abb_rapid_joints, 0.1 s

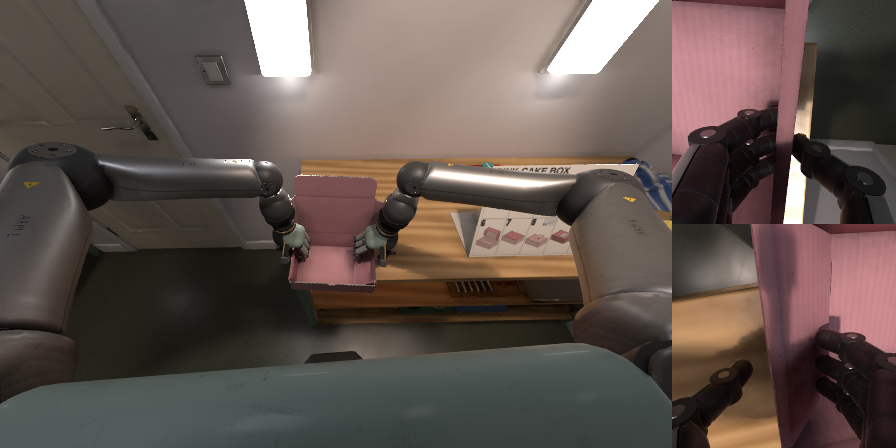R joints 76 42 -94 111 -72 -12 73, 455 -135 873, 2 16 -99, 12 98 16, 52, tips 0 -36 145, 23 34 147, 0 34 147, -23 34 147. L joints 88 27 -111 101 -65 -4 67, 482 97 862, -1 -7 -100, 11 99 -7, 4, tips 0 12 144, 23 -9 146, 0 -9 146, -23 -9 146. Torso joints 784. Base. Head -4 54. Camera 127 -5 1501, 59 -4 -81, -7 -100 0
T_ROB_R: MoveAbsJ [75.7,41.7,-93.7,111.1,-71.8,-12.4,73.1], vmax, fine, tool0;
T_ROB_R: g_MoveTo 52.3;
T_ROB_R: Set_thumb [0.0,-36.0,145.2];
T_ROB_R: Set_index [23.0,34.0,146.6];
T_ROB_R: Set_middle [0.0,34.0,146.6];
T_ROB_R: Set_ring [-23.0,34.3,146.7];
T_ROB_L: MoveAbsJ [88.1,26.7,-110.9,101.0,-65.1,-4.3,66.6], vmax, fine, tool0;
T_ROB_L: g_MoveTo 4.1;
T_ROB_L: Set_thumb [0.0,12.4,144.3];
T_ROB_L: Set_index [23.0,-9.3,146.5];
T_ROB_L: Set_middle [0.0,-9.5,146.1];
T_ROB_L: Set_ring [-23.0,-9.4,146.3];
Set_torso [784.1];
Set_base [0.0,0.0,0.0];
Set_head [-3.9,53.9];

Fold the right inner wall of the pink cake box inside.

T_ROB_R: MoveAbsJ [76.0,41.0,-94.2,110.5,-72.9,-12.4,73.8], vmax, fine, tool0;
T_ROB_R: g_MoveTo 51.3;
T_ROB_R: Set_thumb [0.0,-35.6,144.8];
T_ROB_R: Set_index [23.0,33.2,146.5];
T_ROB_R: Set_middle [0.0,32.9,146.1];
T_ROB_R: Set_ring [-23.0,33.8,146.7];
T_ROB_L: MoveAbsJ [87.8,26.6,-111.1,100.7,-64.9,-4.4,66.5], vmax, fine, tool0;
T_ROB_L: g_MoveTo 0.0;
T_ROB_L: Set_thumb [0.0,-1.4,138.1];
T_ROB_L: Set_index [23.0,-1.5,143.6];
T_ROB_L: Set_middle [0.0,-2.6,143.4];
T_ROB_L: Set_ring [-23.0,-1.6,143.4];
Set_base [0.0,-0.1,0.0];
